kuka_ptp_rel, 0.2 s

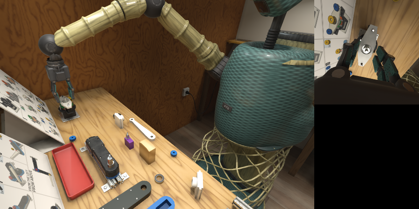R joints 132 14 10 68 -19 -65 78, 924 -318 114, 0 -1 -100, -96 -28 0, 50. Torso joints 455. Base. Camera 814 501 485, -37 -79 -49, -92 40 4

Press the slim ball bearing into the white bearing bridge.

PTP_REL {A1 3.32, A2 0.01, A3 0.93, A4 2.30, A5 -0.77, A6 1.03, A7 -2.13}
